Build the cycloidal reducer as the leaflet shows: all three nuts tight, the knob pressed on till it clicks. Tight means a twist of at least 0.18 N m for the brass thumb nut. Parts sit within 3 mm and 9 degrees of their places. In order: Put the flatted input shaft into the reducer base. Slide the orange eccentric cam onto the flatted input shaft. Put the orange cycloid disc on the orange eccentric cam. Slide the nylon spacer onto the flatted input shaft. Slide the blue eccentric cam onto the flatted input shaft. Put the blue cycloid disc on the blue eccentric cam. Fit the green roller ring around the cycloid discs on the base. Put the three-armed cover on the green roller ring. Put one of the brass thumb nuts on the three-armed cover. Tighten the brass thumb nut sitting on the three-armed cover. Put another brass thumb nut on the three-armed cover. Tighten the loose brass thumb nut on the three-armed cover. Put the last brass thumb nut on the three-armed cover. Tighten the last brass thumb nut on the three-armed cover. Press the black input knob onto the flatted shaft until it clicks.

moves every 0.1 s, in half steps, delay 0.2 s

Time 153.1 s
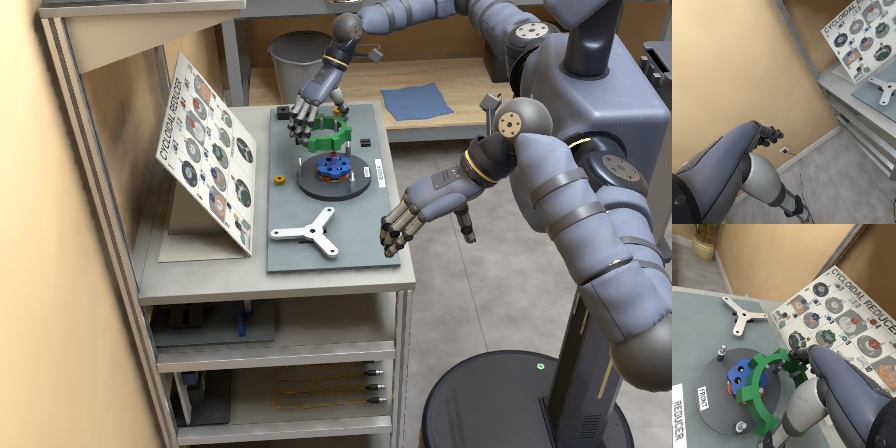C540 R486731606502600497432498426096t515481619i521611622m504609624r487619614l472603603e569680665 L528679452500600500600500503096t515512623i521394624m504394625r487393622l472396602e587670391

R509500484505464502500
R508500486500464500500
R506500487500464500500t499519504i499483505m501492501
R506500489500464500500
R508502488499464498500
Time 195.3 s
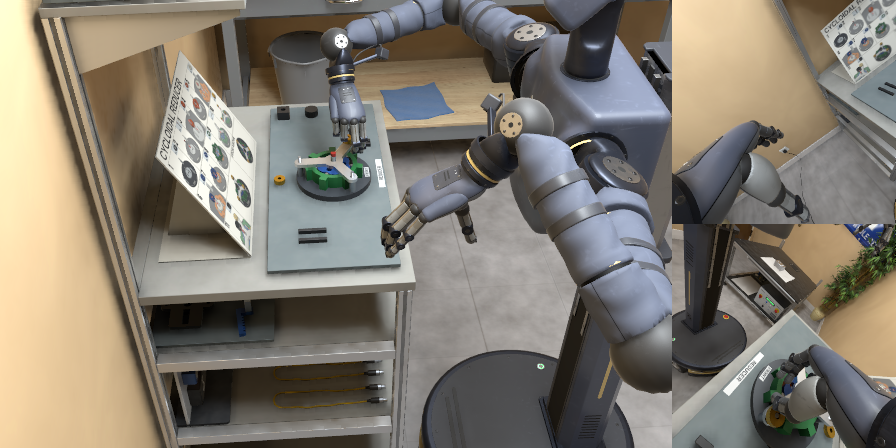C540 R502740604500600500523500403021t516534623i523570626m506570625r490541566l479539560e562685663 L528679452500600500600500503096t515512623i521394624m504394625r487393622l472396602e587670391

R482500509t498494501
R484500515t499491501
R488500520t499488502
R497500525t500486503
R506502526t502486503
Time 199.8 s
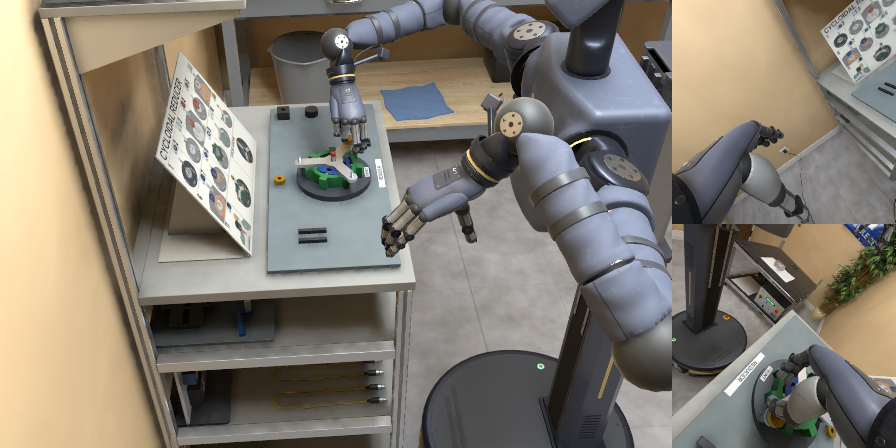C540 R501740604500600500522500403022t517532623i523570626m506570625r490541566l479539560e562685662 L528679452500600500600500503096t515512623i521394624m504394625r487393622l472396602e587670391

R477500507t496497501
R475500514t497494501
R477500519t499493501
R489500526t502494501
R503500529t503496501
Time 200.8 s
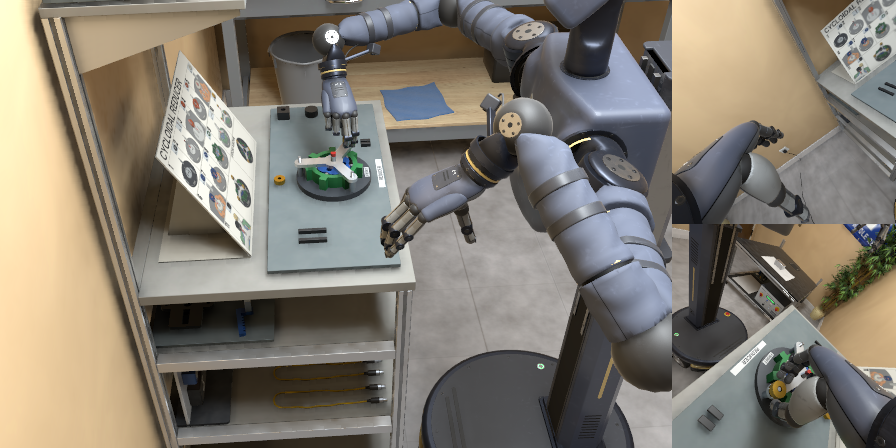C540 R499741613500600500523500403030t515524624i523570626m506570625r490541566l479539560e563685663 L528679452500600500600500503096t515512623i521394624m504394625r487393622l472396602e587670391

hold
hold
hold
hold
hold
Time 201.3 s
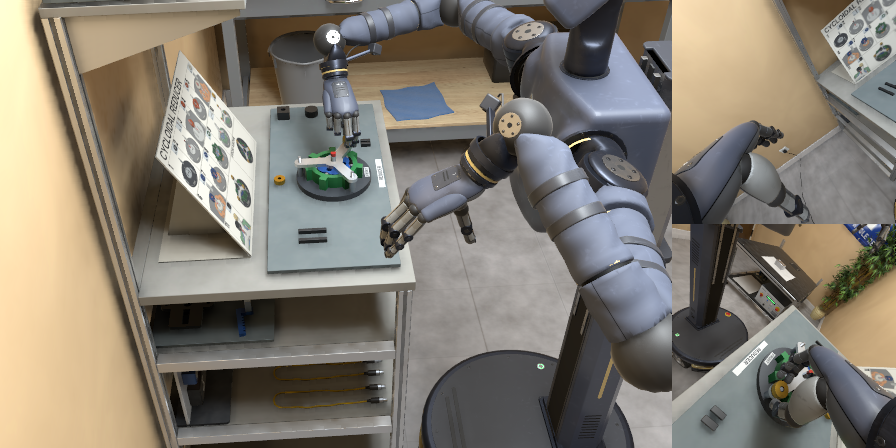C540 R499741613500600500523500403030t515524624i523570626m506570625r490541566l479539560e563685663 L528679452500600500600500503096t515512623i521394624m504394625r487393622l472396602e587670391

Rt500504500i500494500m500496500
Rt500505500m500495500
Ri500493499m500495500
Rt500504500i500493499m500495500
Rt500501500i500498500m500499500
Rt501513496i499493498m500494497r500500499l500500499
Rt503527490i498487495m499488494r500500497l500500497
Rt504535484i497482493m499484492l501500497
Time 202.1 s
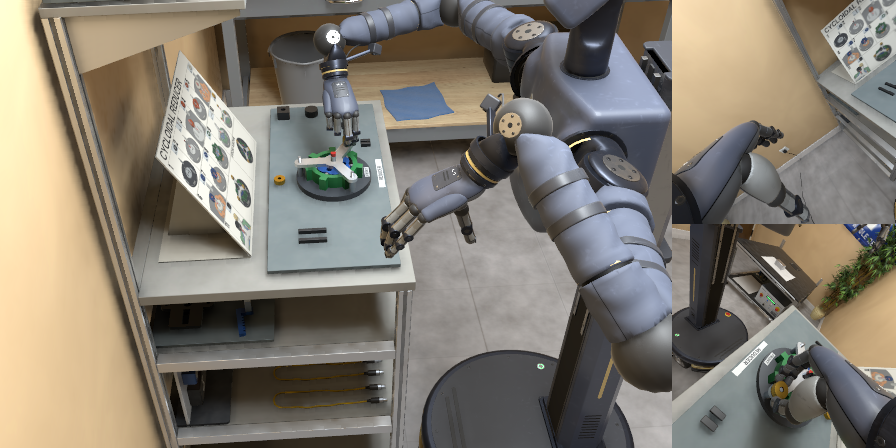C540 R499741613500600500523500403019t515529624i524563626m506564625r490541566l479539559e563685663 L528679452500600500600500503096t515512623i521394624m504394625r487393622l472396602e587670391

Rr500500497
Rt504534485i497481493m500484493r500500497l501501498
Rl500500498
Rr500500497l500500498
Rt503534485l500500498
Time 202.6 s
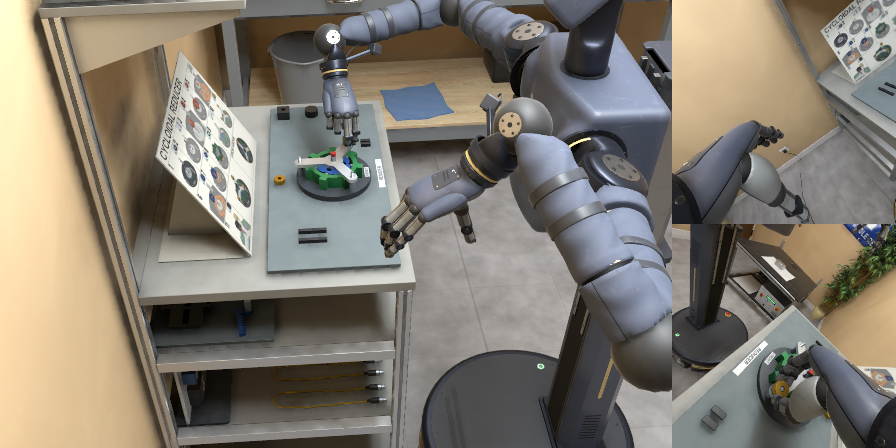C540 R499741613500600500523500403016t516531624i524562626m506563625r491540561l479539555e563685663 L528679452500600500600500503096t515512623i521394624m504394625r487393622l472396602e587670391

R502498499500502500500r500500497l500501498
R502498499500516500500
R500500500500530500500
R500498500500538500500r499501498l500501499
R500498500501540502500
R500500500501540502500
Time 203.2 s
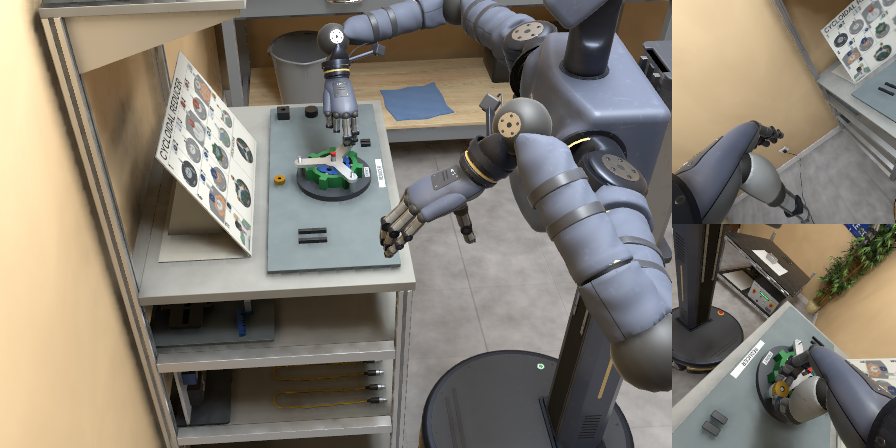C540 R499741613500600500508500400016t514531624i524561625m506563625r491540558l479540553e567684664 L528679452500600500600500503096t515512623i521394624m504394625r487393622l472396602e587670391

R500498500500538500500t506534485r500502499l500501499
R500498500500538500500
R500500500500540500500
R500498500500540500500
R500498500500540500500
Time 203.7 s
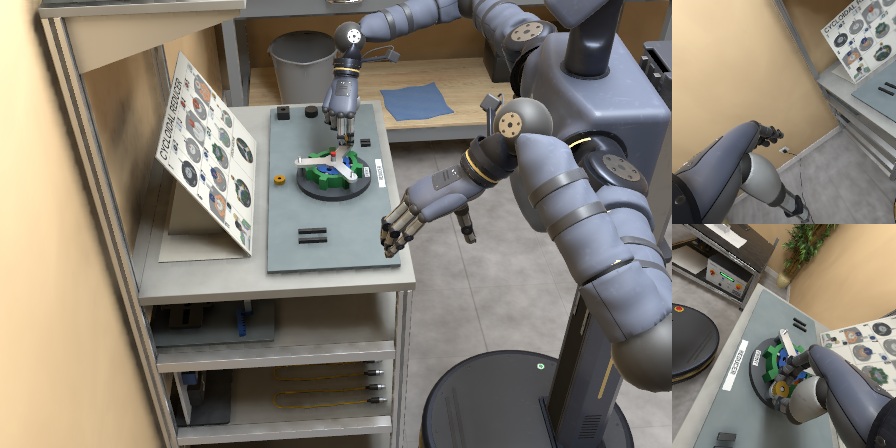C540 R499741613500600500469500405016t513531624i524561625m506563625r490543556l478542551e575681667 L528679452500600500600500503096t515512623i521394624m504394625r487393622l472396602e587670391

R500500500501538502500t508534484m499483492
R500500500501538502500
R500498500500540500500
R500498500500540500500
R500500500500540500500
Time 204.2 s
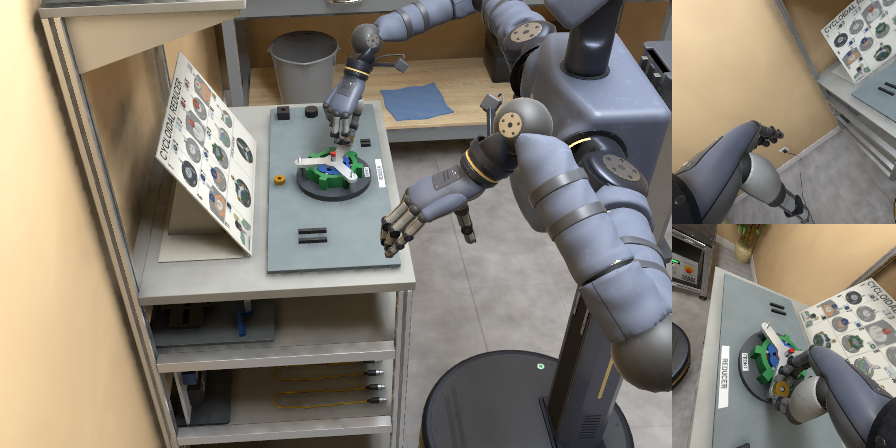C540 R499741613500600500437500422016t513531624i524561625m505563625r490543556l478542551e582678668 L528679452500600500600500503096t515512623i521394624m504394625r487393622l472396602e587670391

R500498500500540500500
R500498500500540500500
R500498500500540500500
R500498500500540500500t511534485
R500498500500538500500
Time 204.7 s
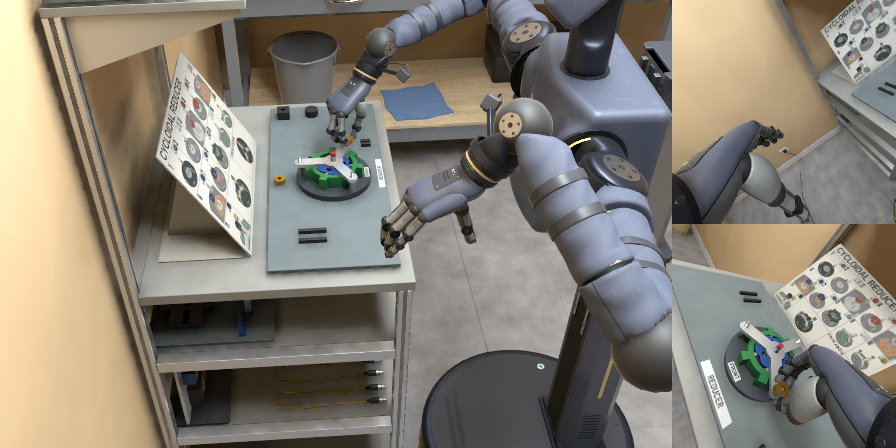C540 R500741612500600500416500446016t511531623i524560625m505564625r490543556l478542551e585677668 L528679452500600500600500503096t515512623i521394624m504394625r487393622l472396602e587670391

R499498503500526500500t514534485
hold
hold
hold
R501498502500512500500t515534484i496483492m500482491
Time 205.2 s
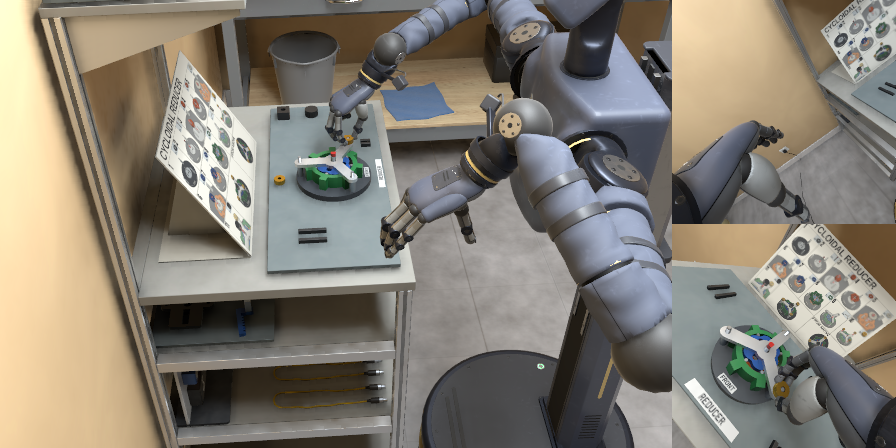C540 R499741612500600500406499465016t510531623i524560625m505564625r490543556l478542551e586677668 L528679452500600500600500503096t515512623i521394624m504394625r487393622l472396602e587670391

R501498502500522500500
R501498502502526499500
R501498502502524499500t517534484m498481491
R500498504500516500500
hold
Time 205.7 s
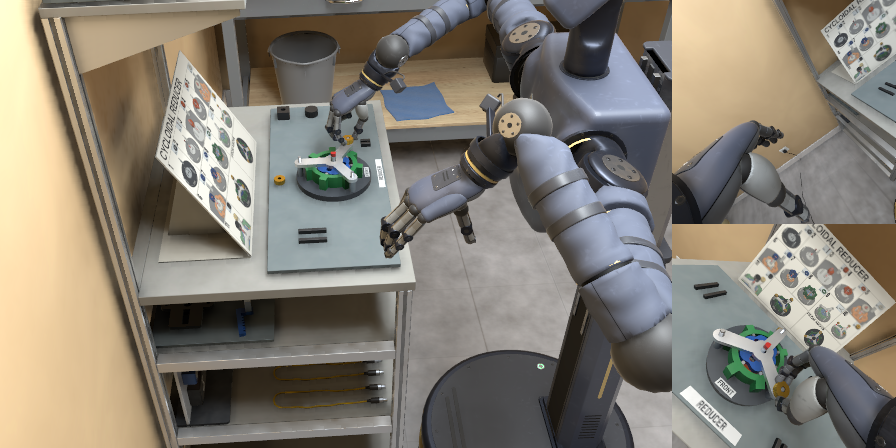C540 R499741612500600500402500478016t510531623i523560625m507564625r490543556l478542551e584677668 L528679452500600500600500503096t515512623i521394624m504394625r487393622l472396602e587670391

Rt518535483
hold
hold
R500500500500500500500
Rt494524488i498485494m502483492
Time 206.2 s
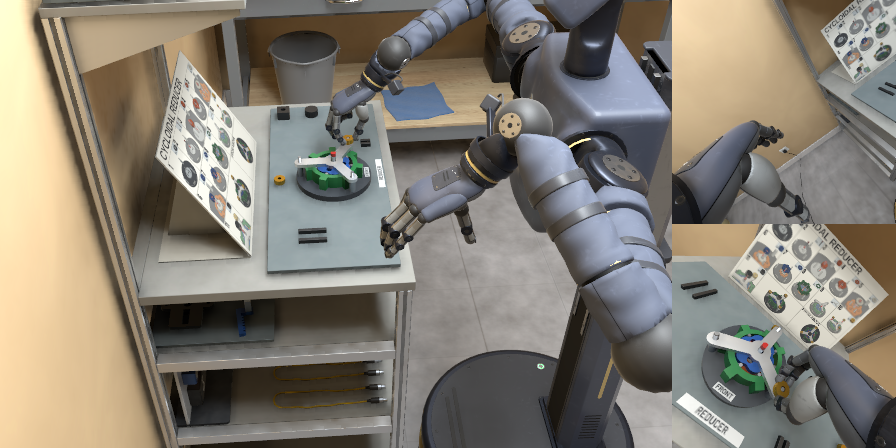C540 R499741611499600500402499482000t528551616i522557624m504561624r490543556l478542551e584677668 L528679452500600500600500503096t515512623i521394624m504394625r487393622l472396602e587670391

Rt491510496i499485494m501485493
hold
Rt492511494i499484494m500485493
Rt492512494i498483494m501484493
Rt493512494m500484492
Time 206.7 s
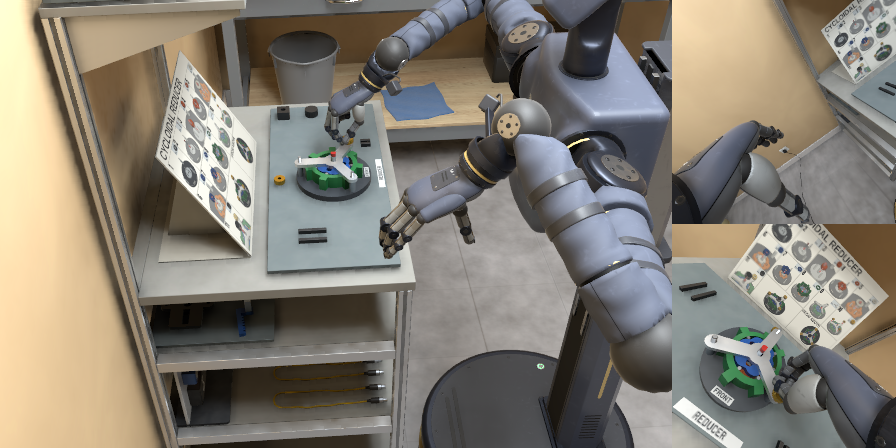C540 R498741612499600500402499482000t529553617i523557624m506559624r490543556l478542551e584678668 L528679452500600500600500503096t515512623i521394624m504394625r487393622l472396602e587670391

Rt492506497i498488496m498488494r500500501l500499501
Rt490489503i500501499m499499498r500497503
Rt491473506i501513501m500509500r500498505l501497505
Rt490469507i501515502m501512501r500498508l501498505
Rt488468507m501511501
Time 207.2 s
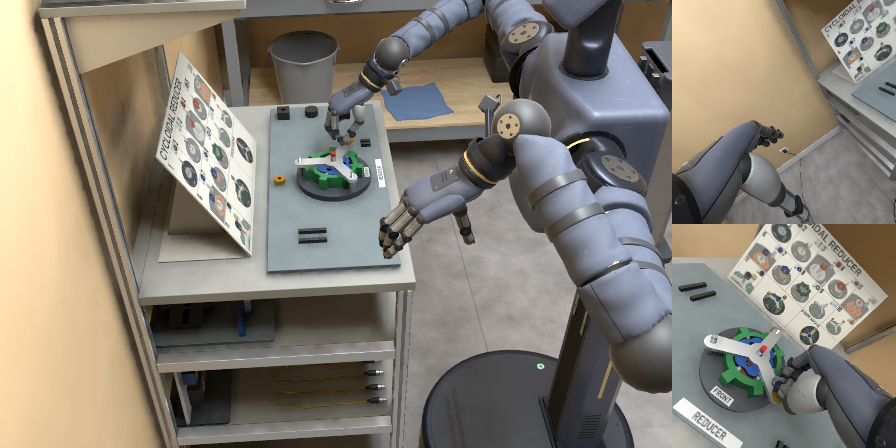C540 R499741611498600499402498482005t527544618i523564625m506564625r490540560l478539554e584678668 L528679452500600500600500503096t515512623i521394624m504394625r487393622l472396602e587670391

Rt487475503i500505500m500505500r500500504l500500502
Rt494494501i500501499m500501500l500500502
Rt499503500i500500499m500499500r500500501 L499500498
Rt501507500r500500501l500500502
Rt501505500i500499500
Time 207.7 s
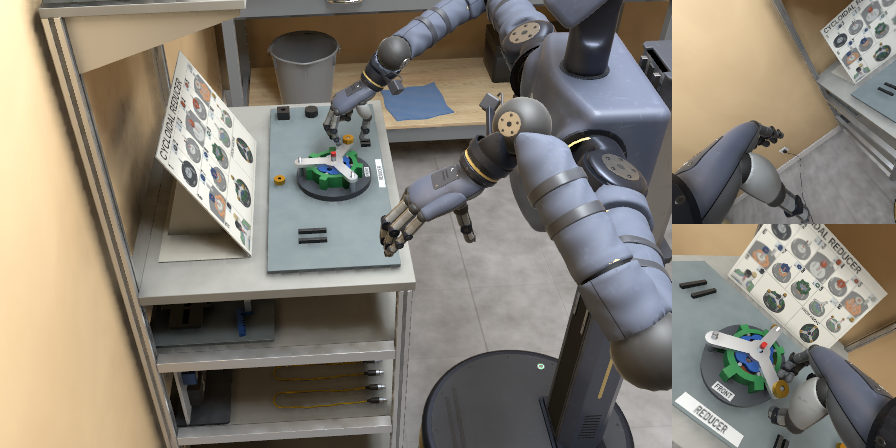C540 R499741612499600500402499482039t514518624i524572626m506572625r490540566l478539558e585677668 L528679452500600500600500503096t515512623i521394624m504394625r487393622l472396602e587670391

hold
hold
R501482502499502498500
R500464506
R497460527502492499500
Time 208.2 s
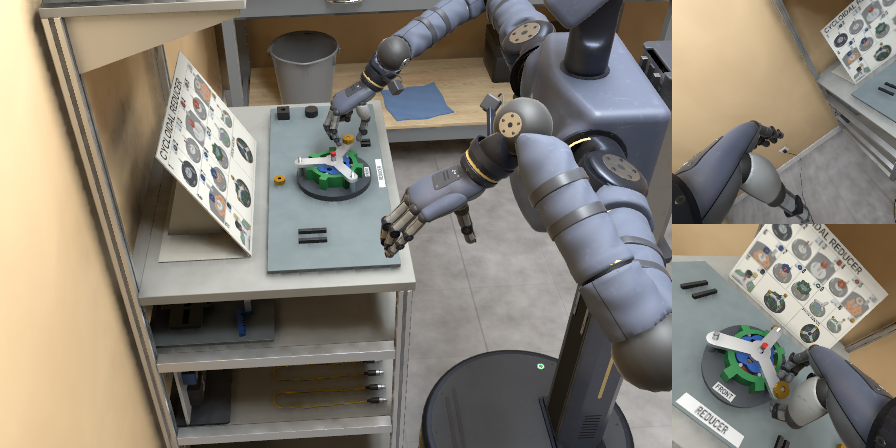C540 R499739612500600499402500482033t515523624i523571626m506571625r490540566l478539559e585677668 L528679452500600500600500503096t515512623i521394624m504394625r487393622l472396602e587670391

R493470550502480499500
R489492573500470500500
R488512586498466501500
R488524592498464501500
R488526590500462500500
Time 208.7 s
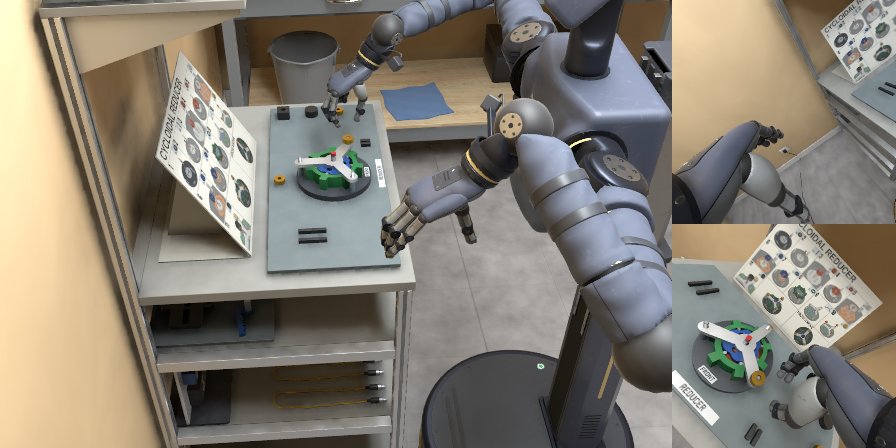C540 R498735627500600500407500464033t515523624i523571626m506571625r490540566l478539559e592673668 L528679452500600500600500503096t515512623i521394624m504394625r487393622l472396602e587670391

R488526590501462502500
R488526590501462502500
R488528590500462500500
R486526587500462500500
R488524580502466499500
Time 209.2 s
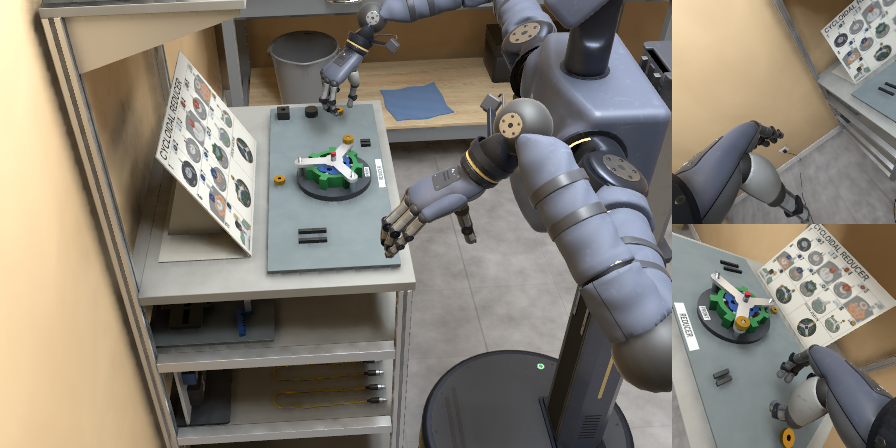C540 R495743651500600499424500435033t515523624i523571626m506571625r490540566l478539559e588676668 L528679452500600500600500503096t515512623i521394624m504394625r487393622l472396602e587670391

R492522567503472501500
R496522545501480502500
R499520524500490500500
R499512509502496499500
R499504503 L500500500
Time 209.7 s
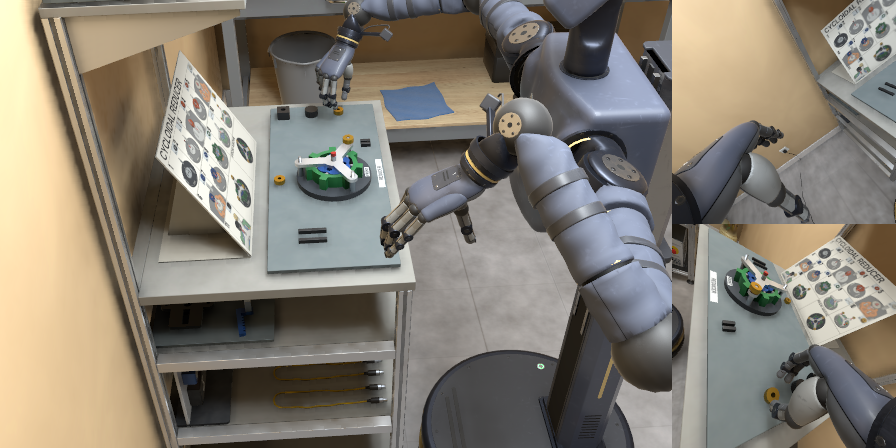C540 R493749666500600499440499420033t515523624i523571626m506571625r490540566l478539559e578681667 L528679452500600500600500503096t515512623i521394624m504394625r487393622l472396602e587670391

hold
hold
R500500500
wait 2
R502508499
R502518499
R502524499
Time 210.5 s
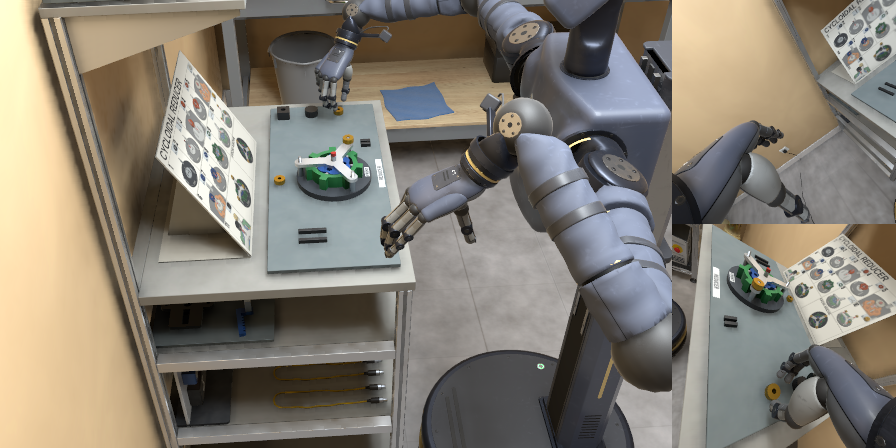C540 R493749666500600500440500420033t515523624i523571626m506571625r490540566l478539559e577681667 L528679452500600500600500503096t515512623i521394624m504394625r487393622l472396602e587670391

R500522500
R500516500
R500510500
hold
R502502499
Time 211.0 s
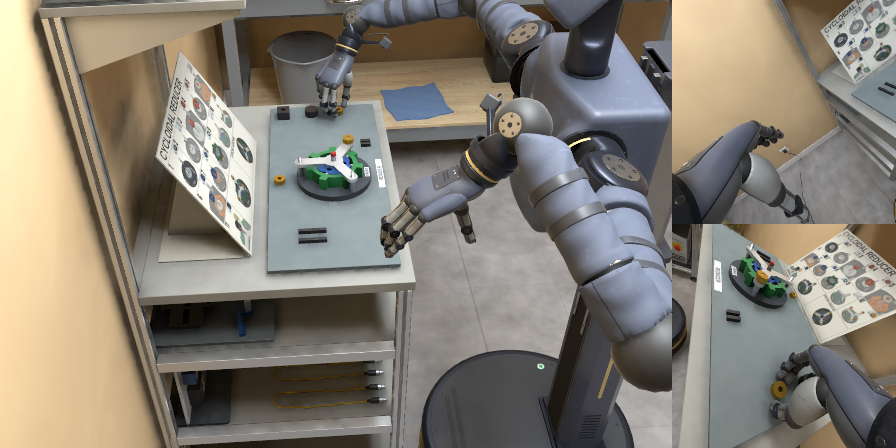C540 R493755666500600500440500420033t515523624i523571626m506571625r490540566l478539559e576683667 L528679452500600500600500503096t515512623i521394624m504394625r487393622l472396602e587670391

hold
R500500500
Rt500503500i500494500m500496500
Rt500504500m500495500
Rt500504500i500493499m500495500
Rt500504500i500493499m500495500
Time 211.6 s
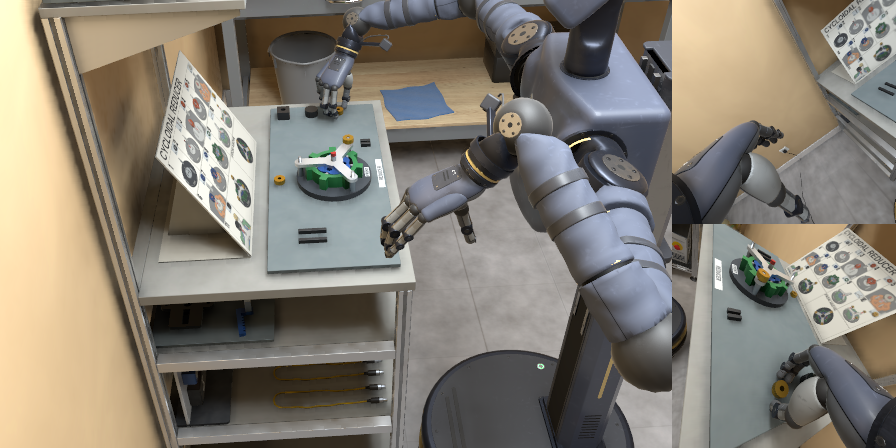C540 R493755666500600500440500420027t515525624i524566626m506568625r490540566l478539559e576683667 L528679452500600500600500503096t515512623i521394624m504394625r487393622l472396602e587670391

Rt500504500i500494500m500495500
Rt500499500i500501500m500495500
Ri500501500m500497500
Rt501506499i499496499m500498499r500500499
Rt501512498i499493499m500497498r500500497l501500497
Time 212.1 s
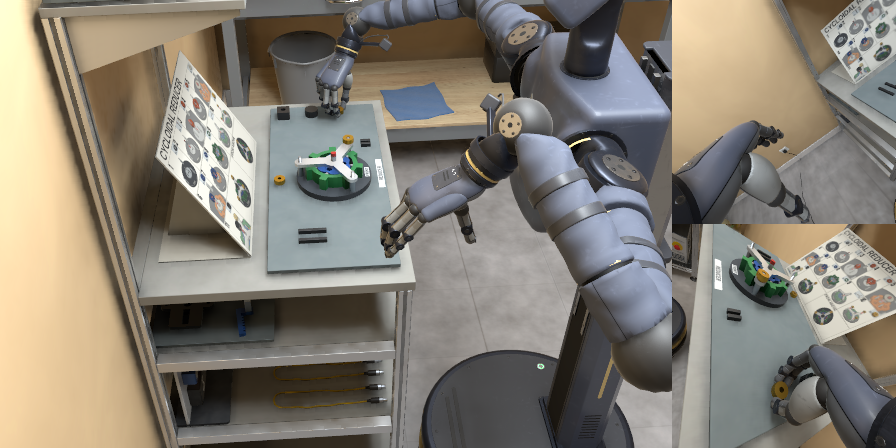C540 R493755666500600500440500420022t515526624i524563626m507562626r490540566l478539559e576683667 L528679452500600500600500503096t515512623i521394624m504394625r487393622l472396602e587670391

Rt501508499i500496499m500498499
Rt500508498m500497498r500500497
Rt501509497i499495498r500500497l501501498
Rm499496498r500500497l501501498
Rt501509498r500500497l500500498
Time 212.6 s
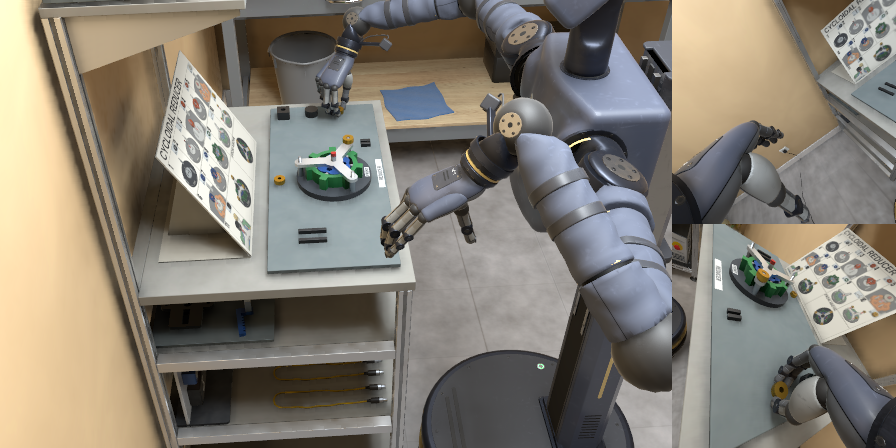C540 R493755666500600500440500420019t515528624i524562626m507562625r490540563l479539556e576683667 L528679452500600500600500503096t515512623i521394624m504394625r487393622l472396602e587670391

Rr500500497l500500498
R499498498l500500498
R500484496
R498470488500496500500r500501498l500501498
R491466465500488500500
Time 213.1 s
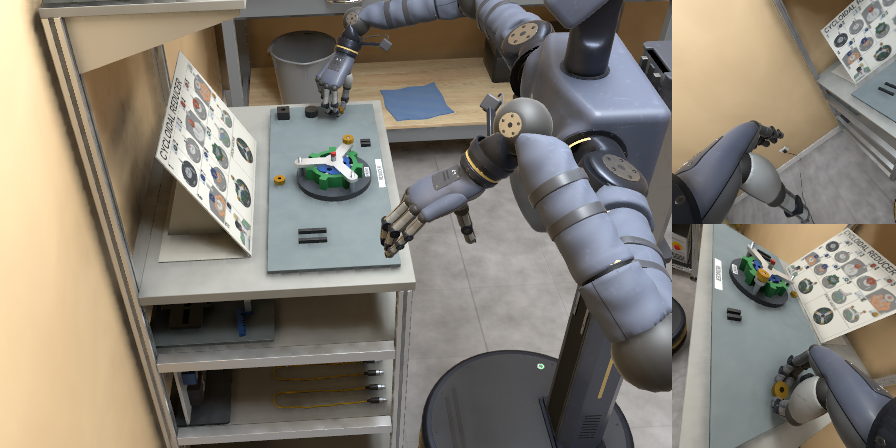C540 R493755666500600500440500420019t515528624i524561625m506562625r490540559l479540553e577683667 L528679452500600500600500503096t515512623i521394624m504394625r487393622l472396602e587670391

R480470437500478500500
R474474411500470500500r499501499l500501499
R470476400500466500500e460506490
R471476396500464500500e447506486
R470474394499462498500r500502499
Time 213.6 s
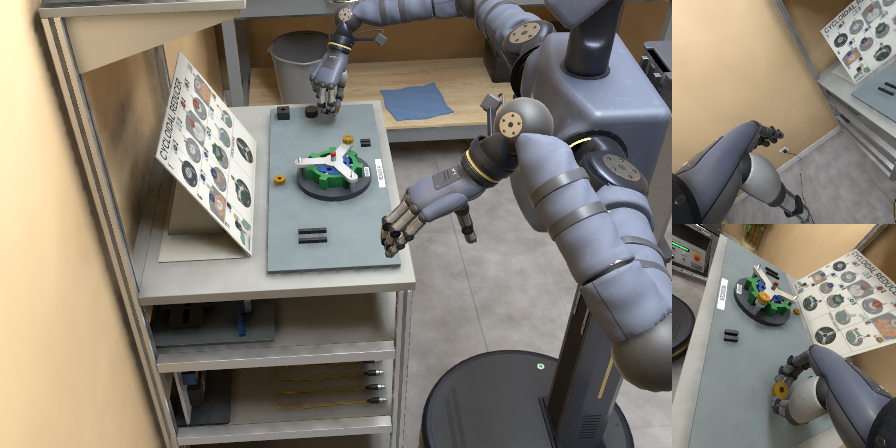C540 R489747651500600500456500410019t515528624i524561625m506562625r490541557l478541551e571683666 L528679452500600500600500503096t515512623i521394624m504394625r487393622l472396602e587670391

R472474393499462498500
R470474394500464500500
R470474394500464500500
R470474394500464500500e427506460
R471474397500464500500e424500454
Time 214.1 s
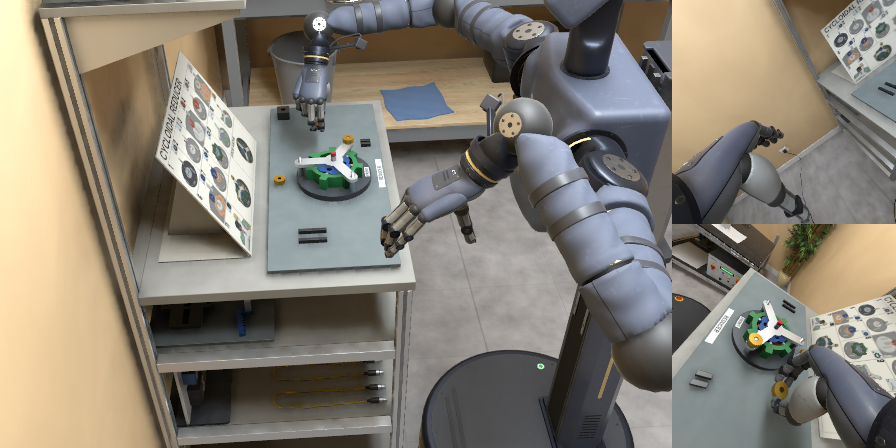C540 R480740623500600501488501401019t515528624i524561625m506562625r490543556l478542551e554687659 L528679452500600500600500503096t515512623i521394624m504394625r487393622l472396602e587670391

R473476403502466499500e425496450
R477482417502472499500
R480490433500476500500
R489502459498486501500
R495512482500494500500
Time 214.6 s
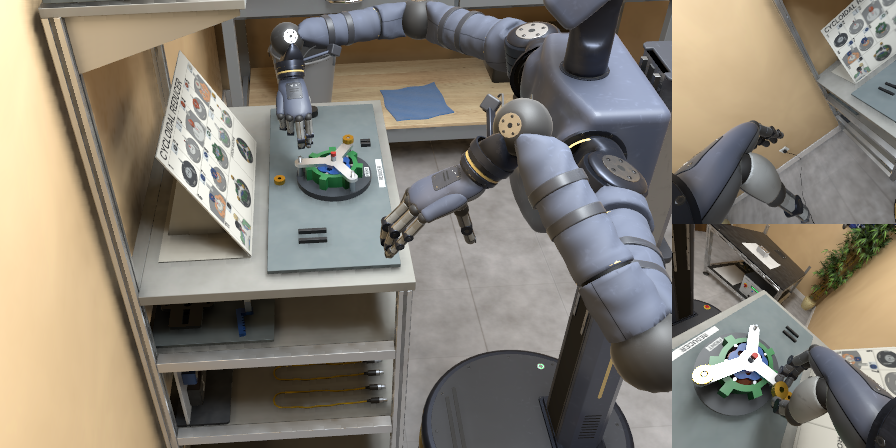C540 R472734597501600502520502402019t515528624i524561625m506562625r490543556l478542551e537687647 L528679452500600500600500503096t515512623i521394624m504394625r487393622l472396602e587670391

R500510496
hold
R500500500t500509498m500497499
hold
hold
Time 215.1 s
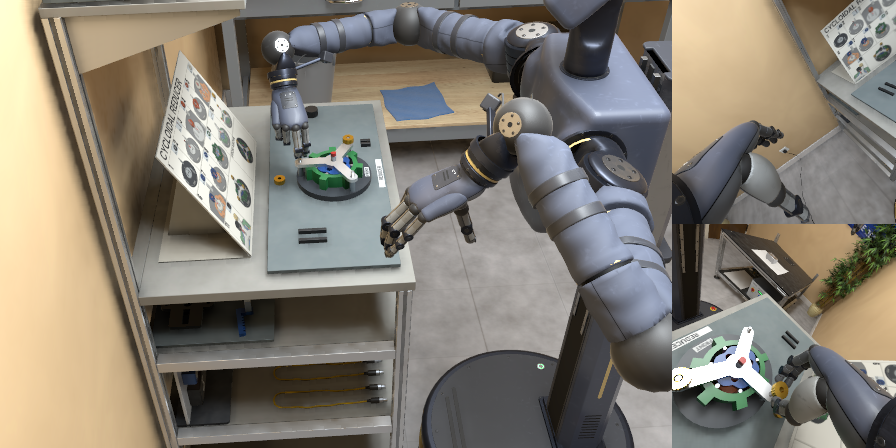C540 R472736594501600502523502403019t515528624i524561625m506562625r490543556l478542551e535687645 L528679452500600500600500503096t515512623i521394624m504394625r487393622l472396602e587670391

hold
R500504500499500498500
R500508500
R500508500
R498504501502500499500
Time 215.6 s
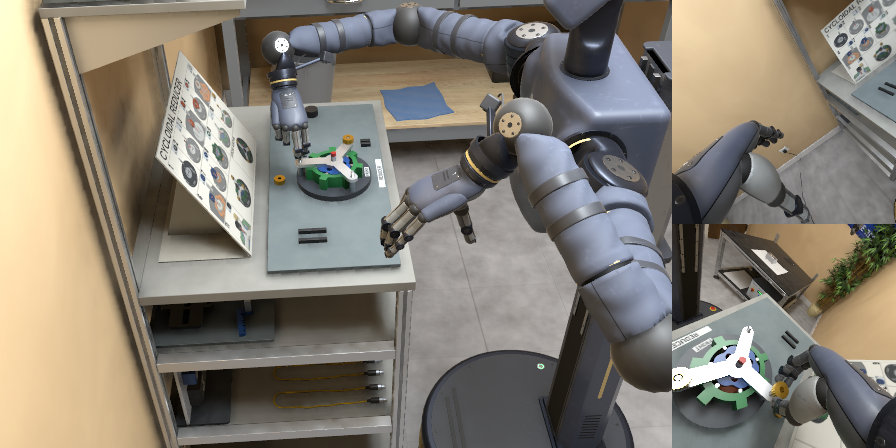C540 R472737594501600501523501403019t514528624i524561625m506562625r490543556l478542551e535688645 L528679452500600500600500503096t515512623i521394624m504394625r487393622l472396602e587670391

R500504500
R500506500
R500508500
R500506500
hold
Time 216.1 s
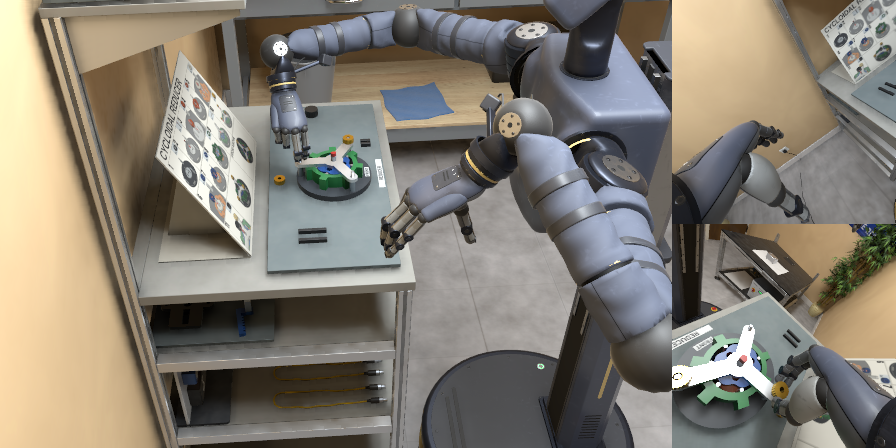C540 R472739594502600502523502403019t514528624i524561625m506562625r490543556l478542551e534689644 L528679452500600500600500503096t515512623i521394624m504394625r487393622l472396602e587670391

hold
hold
R500504500
R500508500
R500508500
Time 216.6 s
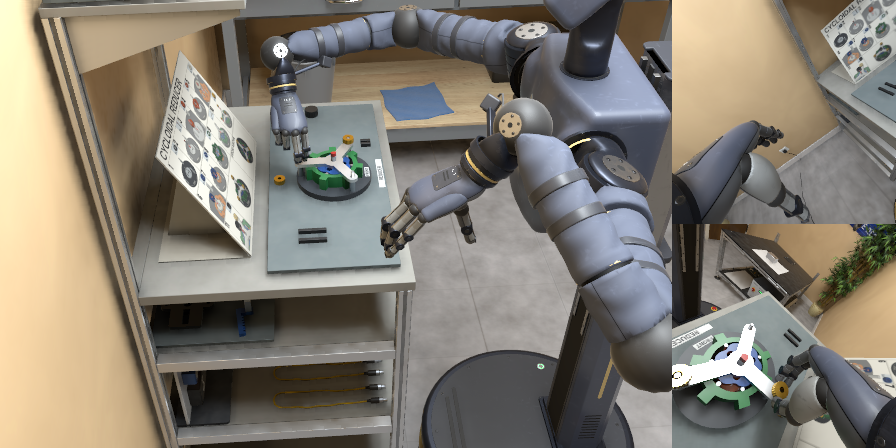C540 R472739594502600502523502403019t514528624i524561625m506562625r490543556l478542551e534689644 L528679452500600500600500503096t515512623i521394624m504394625r487393622l472396602e587670391

R500506500
hold
Rt502510498i499493498
hold
hold
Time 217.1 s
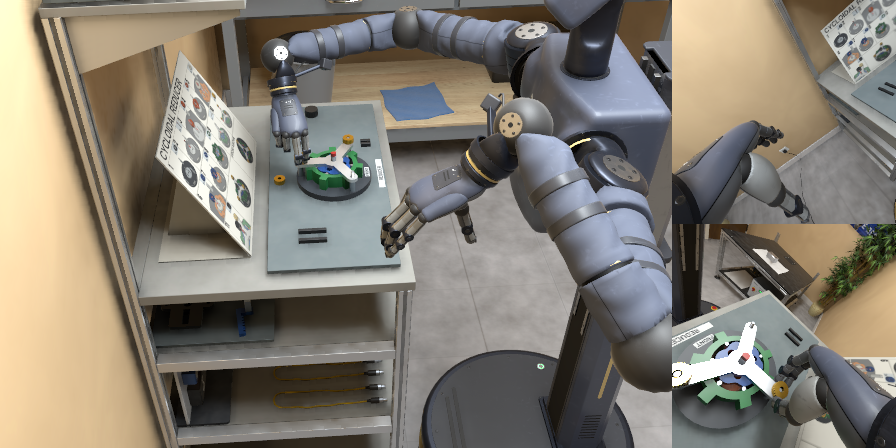C540 R472741594502600502523502403021t514527624i524563626m506563626r490543556l478542551e534689644 L528679452500600500600500503096t515512623i521394624m504394625r487393622l472396602e587670391

Rt501505499i499497499m500498500
Rt499500500i499500500m500500501
Rt500498500i500502500m500502500
Rt500497500i500503500m500503500
Rt500496500i500504500m500504500
Rm500504500
Rt500499500i500504500m500504500r500499504l500499503
Ri500503500
Rt501501500r500498507l501498506
Rl500499504
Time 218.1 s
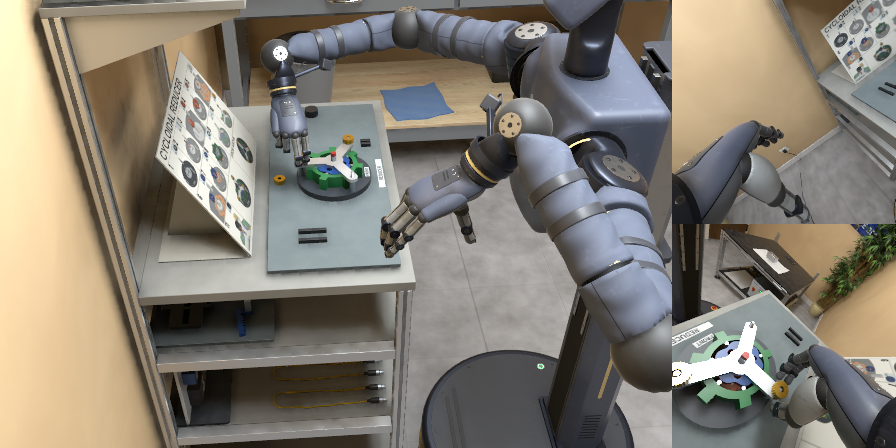C540 R472741594502600502523502403030t514523624i524568625m506569626r490542559l478541553e534689644 L528679452500600500600500503096t515512623i521394624m504394625r487393622l472396602e587670391

Rr500501503l500500503
Rr500500502l500500502
Rr500500502
Rr500499502
Rl501500501
R501496497498500501500r500499501
R505490490497500503500
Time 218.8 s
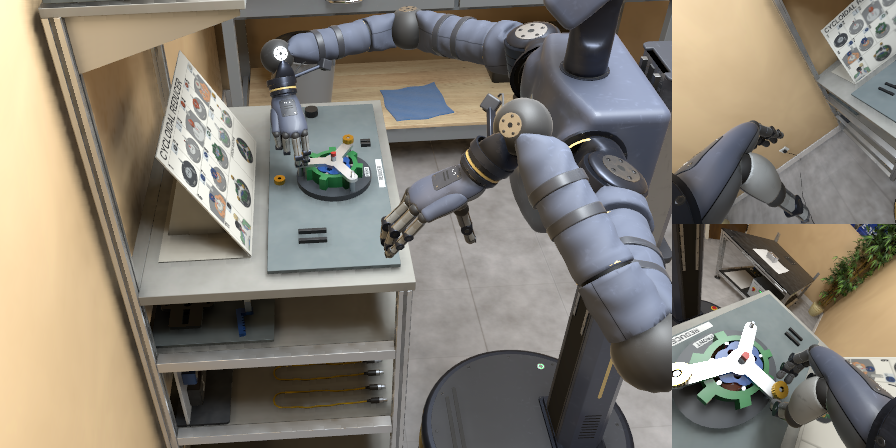C540 R472741594502600502523502403030t515524624i524569626m506569626r490541565l478540558e534689644 L528679452500600500600500503096t515512623i521394624m504394625r487393622l472396602e587670391

R510490488497500503500
R518494491
R520498490
R518498487t502506500
R514498482t502507499
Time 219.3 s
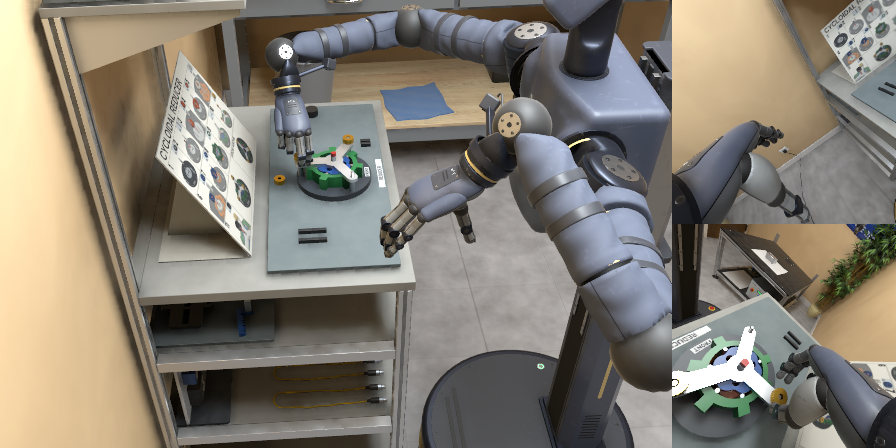C540 R475740592500600501523501403035t514519625i524569626m506569626r490540566l479540559e537689646 L528679452500600500600500503096t515512623i521394624m504394625r487393622l472396602e587670391

R508500477t502509499
R500500477t500511498
R491498476t498511498
R484498480t496509498
R478498487t493506499
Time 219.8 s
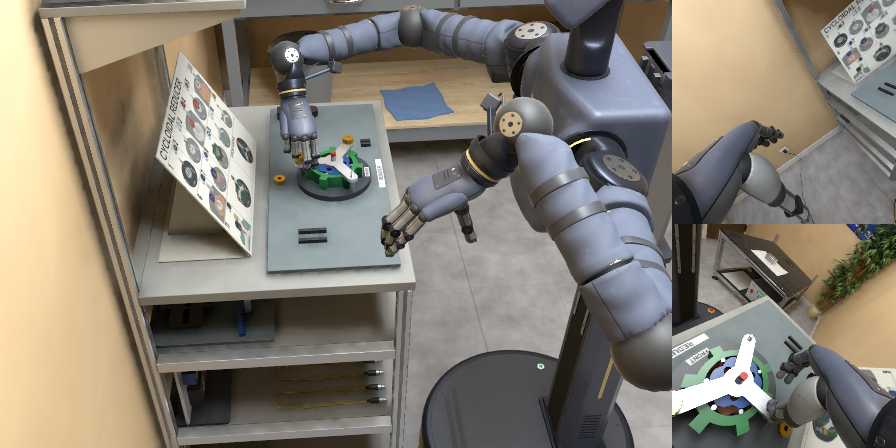C540 R476740587501600501523500403028t522526624i524569626m506569626r490540566l479540559e536690646 L528679452500600500600500503096t515512623i521394624m504394625r487393622l472396602e587670391

R474498495t491502499
R475500503t493498500
R481502512t495495501e490494491
R488500520t497493502e497490499
R493500522t500492502
